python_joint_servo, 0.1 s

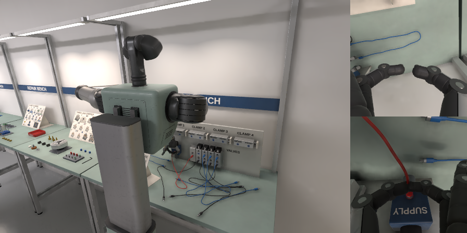R joints 78 -13 -116 67 -62 -17 79, 517 131 81, 26 1 -96, -4 100 0, 0, tips 0 -8 128, 23 84 143, 0 4 131, -23 81 143. L joints 100 78 -104 102 -81 1 0, 471 479 264, 7 -4 -100, 41 91 0, 11, tips 0 15 129, 23 -101 130, 0 -14 131, -23 -101 130. Torso joints 923. Base. Camera -588 -534 793, 83 47 -31, 48 -87 -5
right.servo_j([1.364, -0.235, -2.016, 1.162, -1.077, -0.298, 1.385])
right.gripper.move(0.000)
right.move_thumb(0.000, -0.008, 0.128)
right.move_index(0.023, 0.084, 0.143)
right.move_middle(0.000, 0.004, 0.131)
right.move_ring(-0.023, 0.081, 0.143)
left.servo_j([1.744, 1.356, -1.813, 1.776, -1.409, 0.020, 0.000])
left.gripper.move(0.011)
left.move_thumb(0.000, 0.015, 0.129)
left.move_index(0.023, -0.101, 0.130)
left.move_middle(0.000, -0.014, 0.131)
left.move_ring(-0.023, -0.101, 0.130)
torso.move(0.923)
base.move(0.000, 0.000, 0.000)

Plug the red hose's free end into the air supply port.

right.servo_j([1.381, -0.222, -1.998, 1.209, -1.101, -0.307, 1.411])
right.gripper.move(0.008)
right.move_thumb(0.000, -0.015, 0.129)
right.move_index(0.023, 0.099, 0.132)
right.move_middle(0.000, 0.013, 0.131)
right.move_ring(-0.023, 0.099, 0.132)
left.servo_j([1.692, 1.320, -1.818, 1.823, -1.336, 0.001, -0.026])
left.move_thumb(0.000, 0.016, 0.129)
left.move_index(0.023, -0.103, 0.129)
left.move_ring(-0.023, -0.103, 0.129)
